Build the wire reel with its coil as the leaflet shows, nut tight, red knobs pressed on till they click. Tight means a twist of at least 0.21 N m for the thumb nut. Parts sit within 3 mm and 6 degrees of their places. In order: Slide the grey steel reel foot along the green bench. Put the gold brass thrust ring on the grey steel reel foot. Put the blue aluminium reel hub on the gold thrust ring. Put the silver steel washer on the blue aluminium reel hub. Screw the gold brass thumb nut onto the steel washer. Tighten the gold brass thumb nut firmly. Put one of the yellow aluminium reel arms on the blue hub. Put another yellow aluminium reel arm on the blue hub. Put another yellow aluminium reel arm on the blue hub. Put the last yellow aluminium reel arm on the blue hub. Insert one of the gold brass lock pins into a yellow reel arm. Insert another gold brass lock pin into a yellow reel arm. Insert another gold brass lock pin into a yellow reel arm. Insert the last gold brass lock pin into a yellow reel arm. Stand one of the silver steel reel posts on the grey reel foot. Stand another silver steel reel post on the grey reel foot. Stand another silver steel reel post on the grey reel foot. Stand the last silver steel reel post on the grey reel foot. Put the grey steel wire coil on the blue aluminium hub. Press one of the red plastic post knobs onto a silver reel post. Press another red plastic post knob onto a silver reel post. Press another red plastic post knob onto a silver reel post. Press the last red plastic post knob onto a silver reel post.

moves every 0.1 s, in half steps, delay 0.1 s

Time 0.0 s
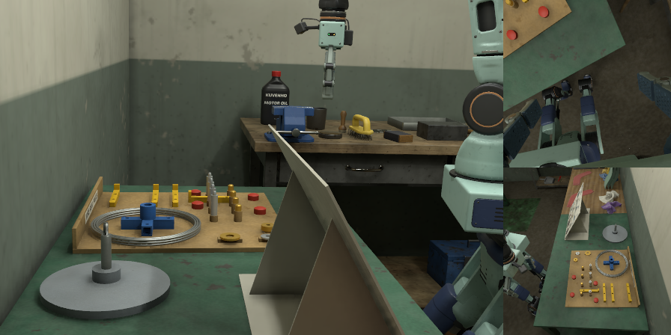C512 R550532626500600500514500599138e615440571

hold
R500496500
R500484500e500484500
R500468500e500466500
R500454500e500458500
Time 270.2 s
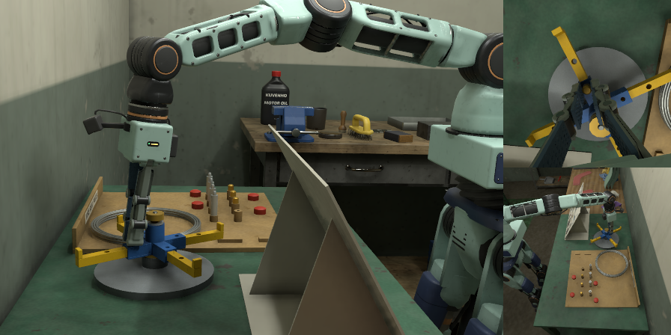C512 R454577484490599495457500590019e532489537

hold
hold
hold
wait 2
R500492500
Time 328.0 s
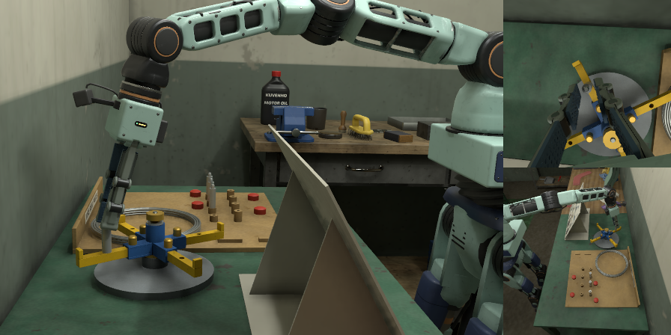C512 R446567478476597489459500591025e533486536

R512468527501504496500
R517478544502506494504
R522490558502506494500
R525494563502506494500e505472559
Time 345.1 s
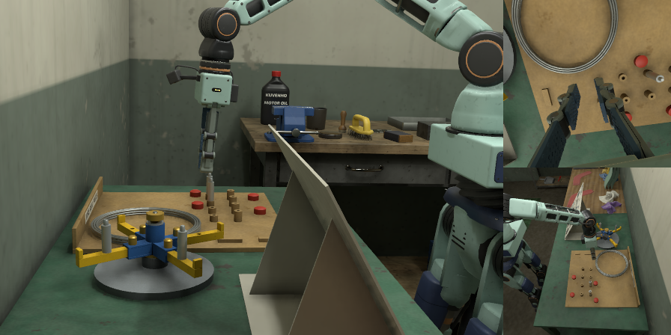C512 R478562558493600498478500598027e556455593

R504504567
R504504567499498502500
R505506572499498502505
R505508572e520512534
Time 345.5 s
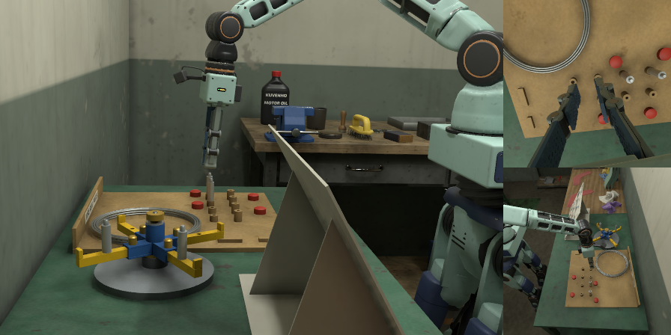C512 R480563575491600497477501597027e561456600

R505510565502498501500
R505516554502498501497
R501522545
R501526534500500500500
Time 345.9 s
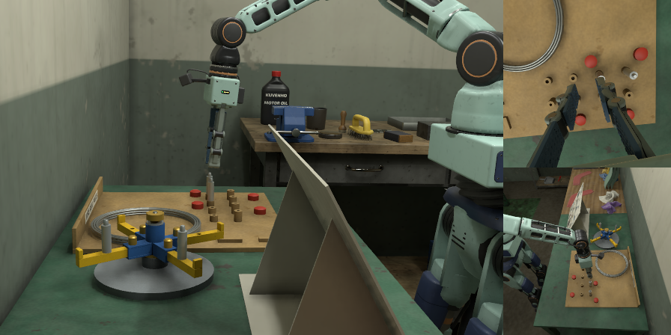C512 R481566588491600498475500597028e565458607

R502528526
R502520518
R502514511
R502508507
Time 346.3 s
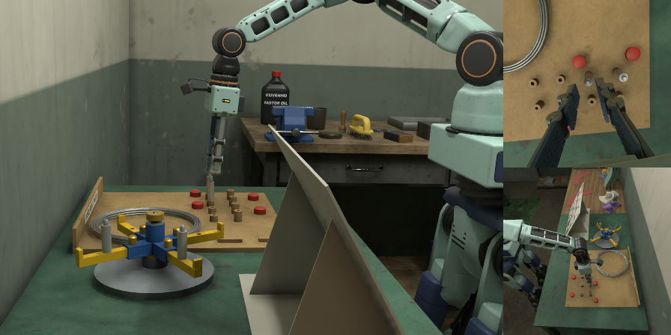C512 R481571594491600497475500597028e565461609

hold
hold
hold
R498504499
R498510499500500500503
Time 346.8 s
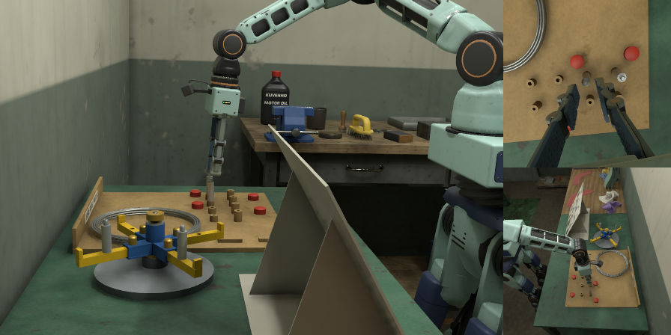C512 R481571594491600498475500597028e565462610

R498516499
R498520499500500500497e496516505
R497526497
R495530496
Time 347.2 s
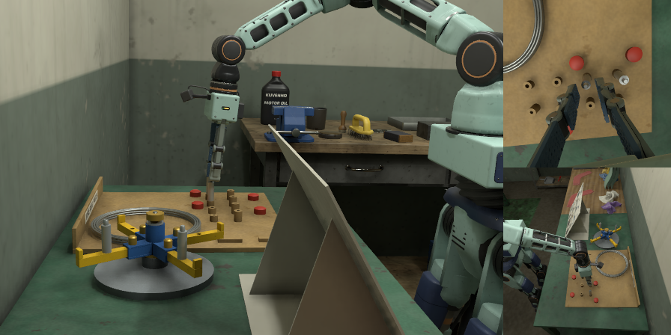C512 R481575594491600498475500597028e564464610

R495528496
R497524497
R498518499
R500512500
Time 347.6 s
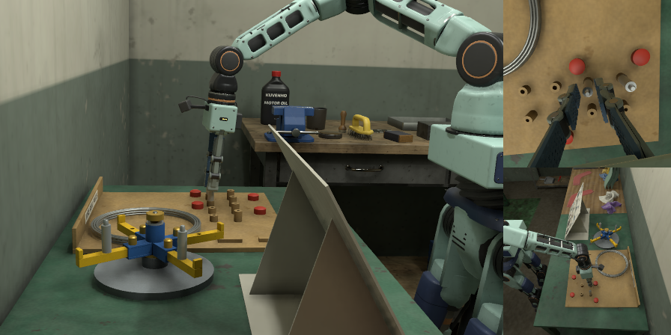C512 R480581593491600498475500597026e562467610

R500506500499500502503
hold
hold
R500498500500500500478
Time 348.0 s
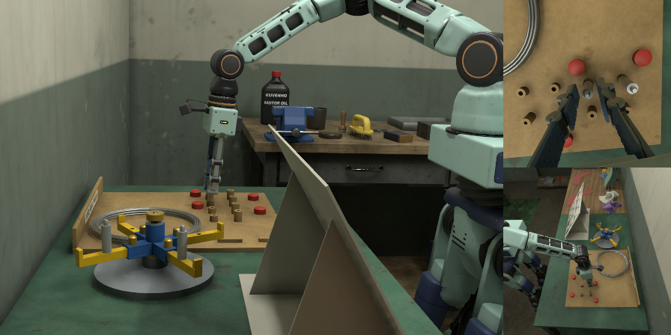C512 R480582593490599497475500597029e561468610

hold
R500500500
hold
hold
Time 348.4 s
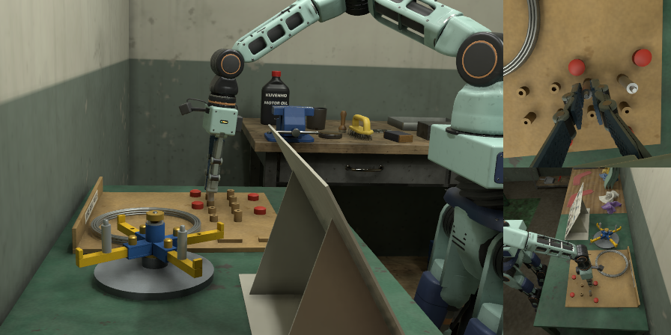C512 R480582593490599497475500597014e561468610

hold
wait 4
R500494500
R500486500
R500476500
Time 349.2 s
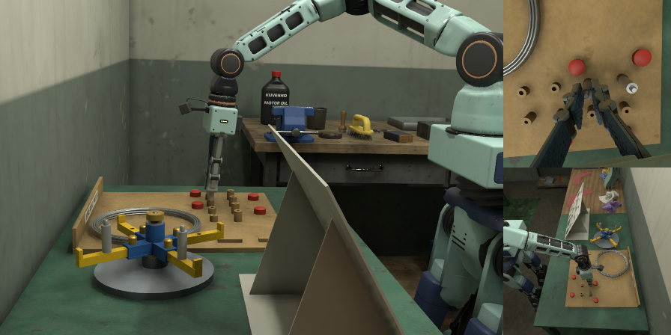C512 R480581593490599497475500597014e562468610

R499472497
R497468490
R493466483
R488466466e494488485
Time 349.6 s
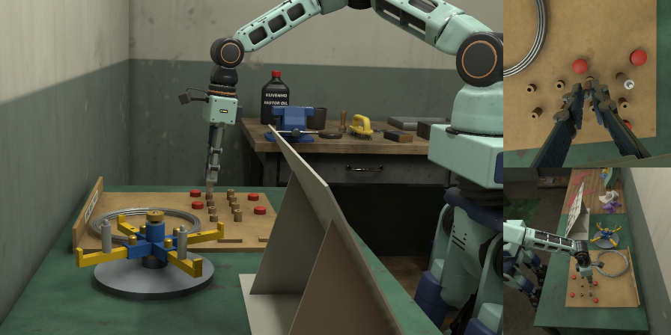C512 R479575592490599497475500597014e563465609

R485468452
R481468445
R478466440
R480468440501498498500
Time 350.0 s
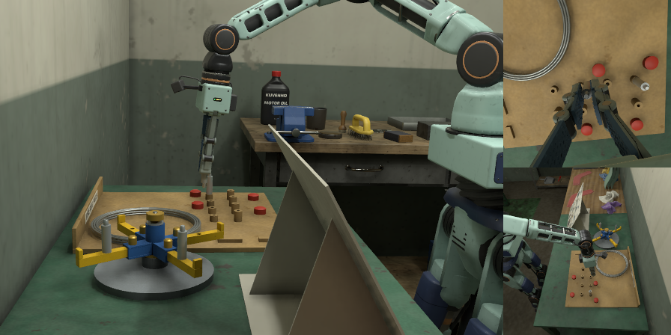C512 R476568582490599497475500597014e561461605

R481468438e481492470
R480468440
R480470440
R479476438
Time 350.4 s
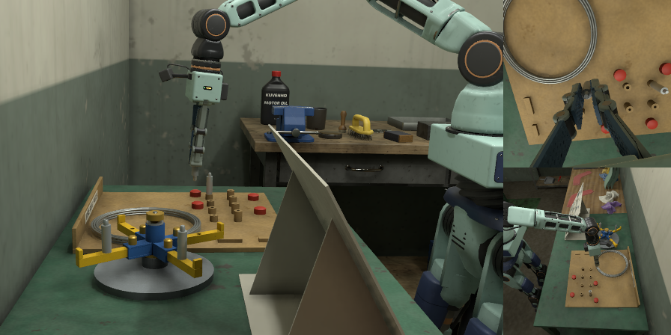C512 R472562570491600498475500597014e556459597

R478484435499500502500
R478494433e476510466
R478498433
R477500433
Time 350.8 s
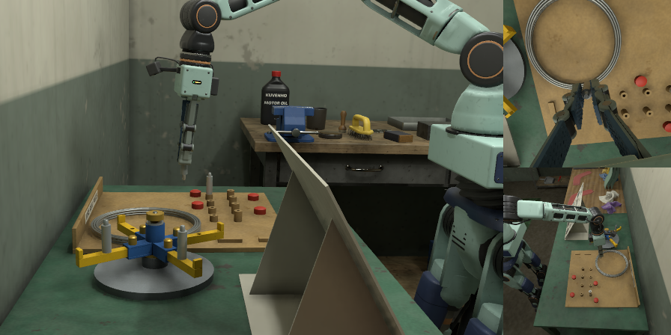C512 R467558556491600497475500597014e551460589

R475498432
R475500432
R477500433
R477500431e473522455
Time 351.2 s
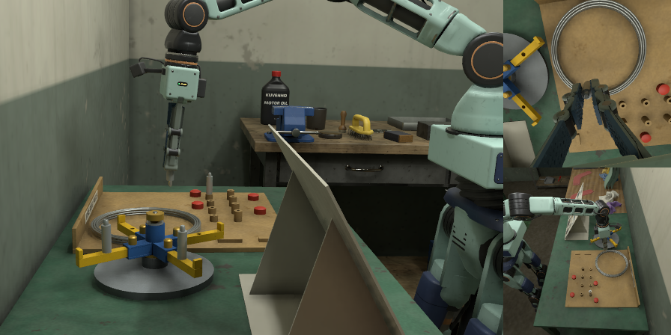C512 R462558541491600497475500597014e545463580

R477500431
R475500432
R476500435
R475500430
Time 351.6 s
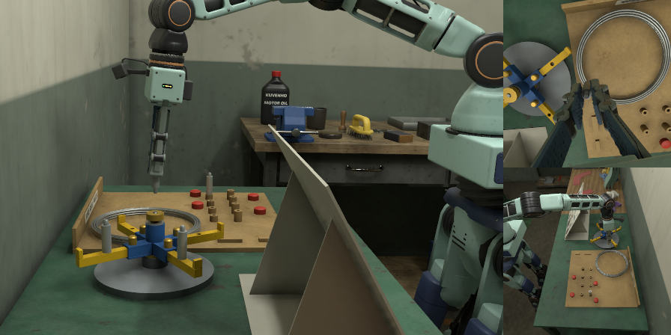C512 R456558525491600497475500597014e539468569

R477502433
R480506440
R483510450
R486520466
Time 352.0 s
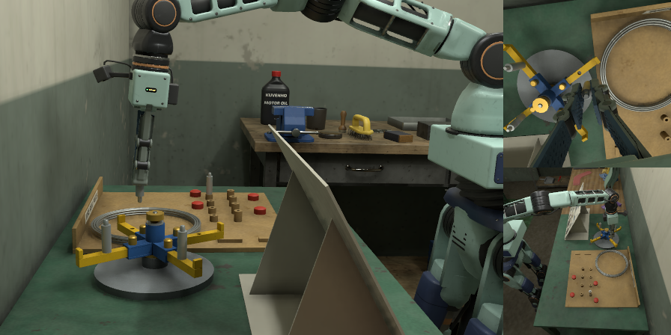C512 R452559511491600497475500597014e535475555

R491530482
R496534494
R499530497
R500524500
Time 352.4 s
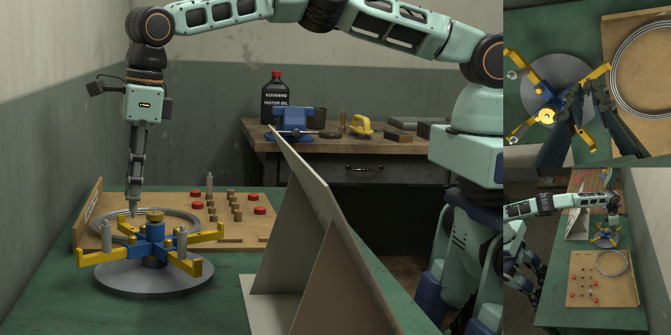C512 R450565507490600497475500597014e533480550

R500518500e496514505
hold
R500502500
hold
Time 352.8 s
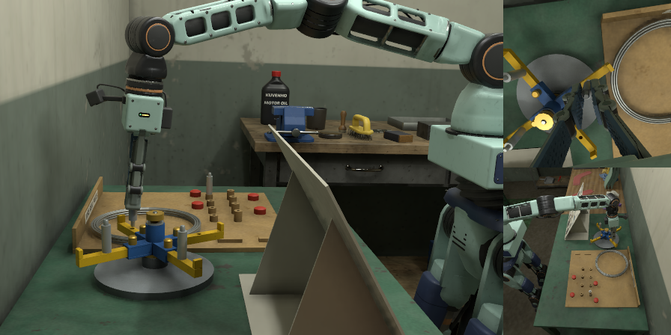C512 R450569507490599497475500597014e533482551

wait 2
R499500502498500499500
hold
R499502502498500499500
R499504502
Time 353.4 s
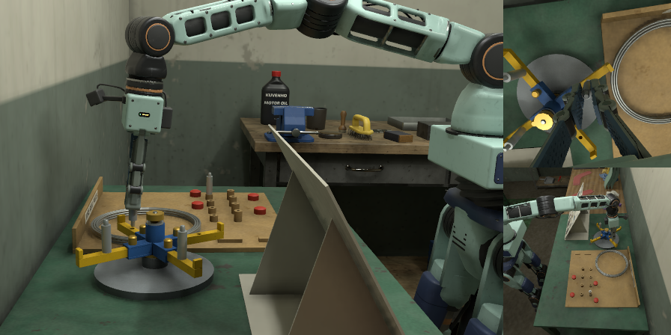C512 R450569507490599496475501597014e533482551

R499506502
hold
R500504500
R500504500
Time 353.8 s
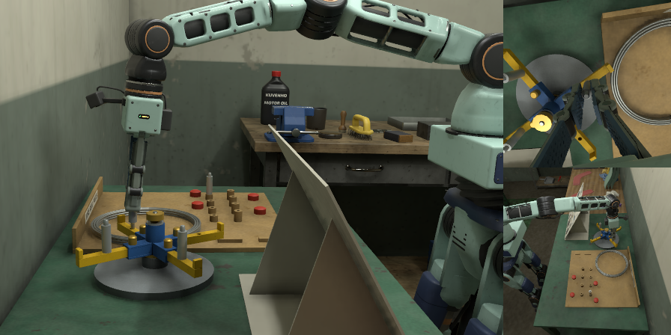C512 R450570508491599496475502597014e532483552

R500504500
R502504501
R502506501
R500506500
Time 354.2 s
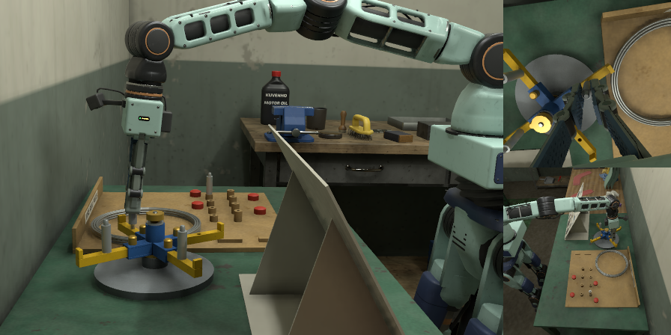C512 R450571508491599496475501597014e532483552

R500506500
R500508500
R500506500
R500506500
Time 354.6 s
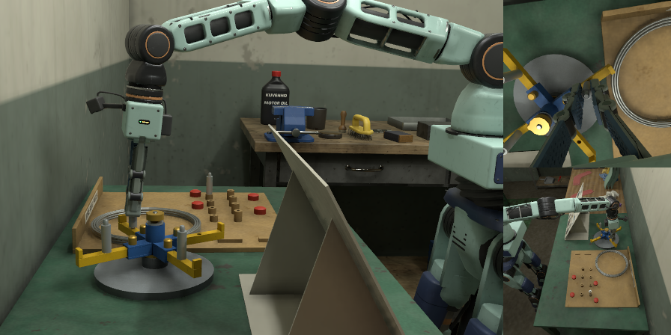C512 R450572508491599496475501597014e532484552

R500506500
R500510500
R500510500
hold
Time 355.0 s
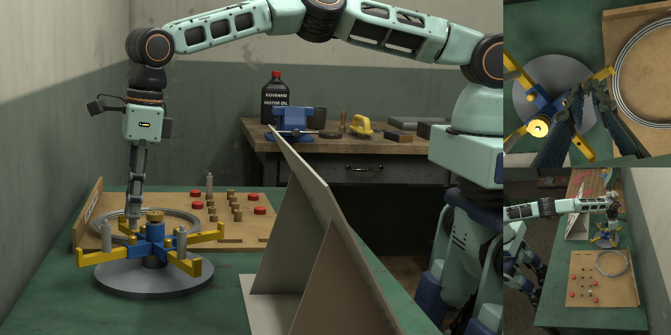C512 R450573508490599496475502597014e532485551

hold
R500506500
R500502500500500500514
R500500500500500500503
R500500500500500500511
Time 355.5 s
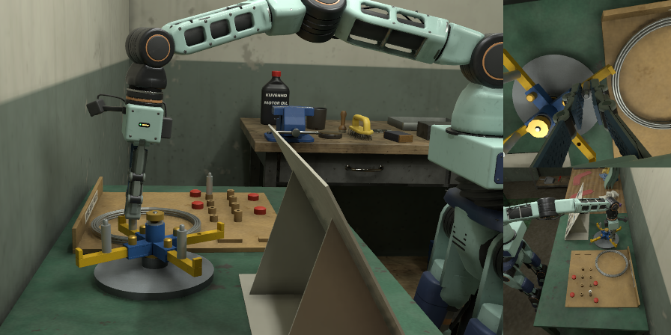C512 R450573508490599496475502597016e532485552

R500498500
hold
hold
hold
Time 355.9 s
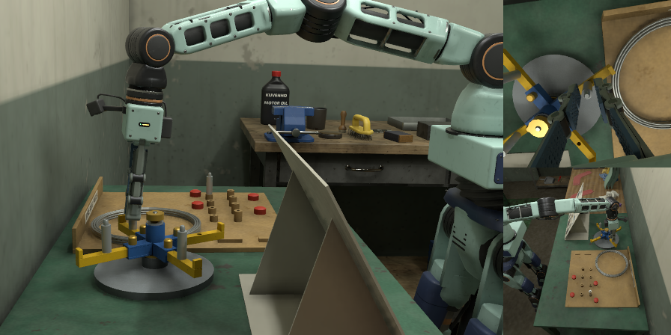C512 R450573508490599496475502597025e532484552

hold
R500492500
R501482498
R501472498
R502468501
R502466507
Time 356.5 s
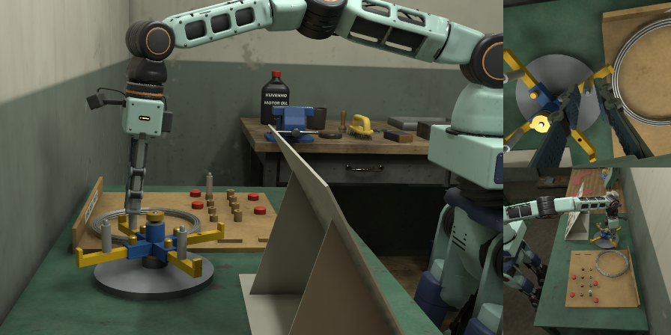C512 R450570507490599496475502597025e533482552

R506464519
R513474536501498498500
R520484553501496496500
R524492565501494496500e513474560
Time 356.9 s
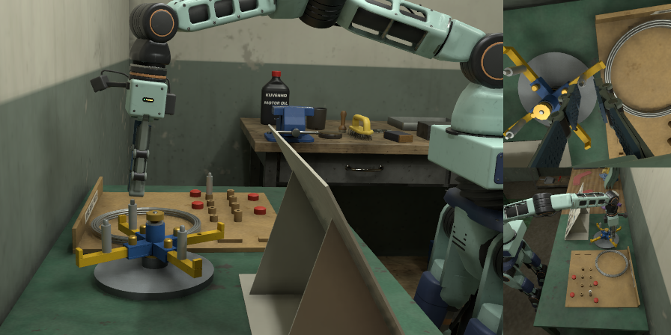C512 R451563512490599496474501597025e534477556

R525494568501496496504
R525494570503496497500
R525494568503494497500
R527494569501494496497e520482553
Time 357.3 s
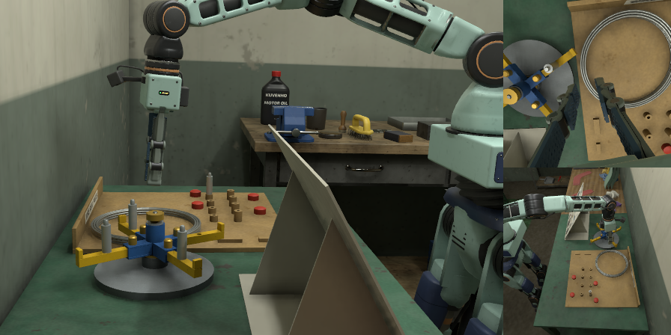C512 R457561526493600497471501596029e538471568

R525494568501496496500
R523496567501496496500
R523498567501496496500
R522502571501494496500
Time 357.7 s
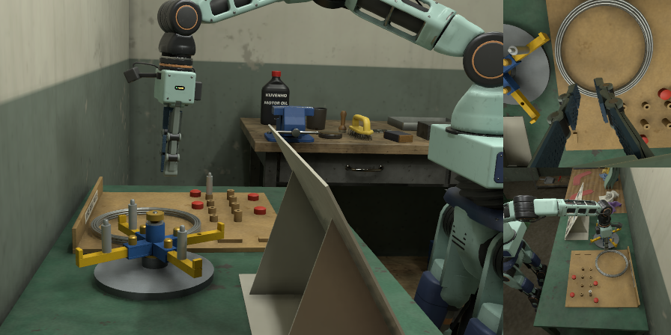C512 R462560541494600498467500594026e543466579

R520504572e520496545
R518504570501496498500
R516506569501494498500
R516504571501494498500
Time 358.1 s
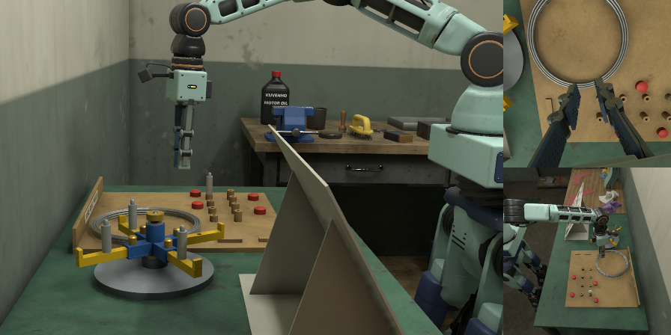C512 R467560556496600498464500593026e548464588

R516506571501494496504
R518504572503494497500e520504534
R518504572
R516504569501496498497
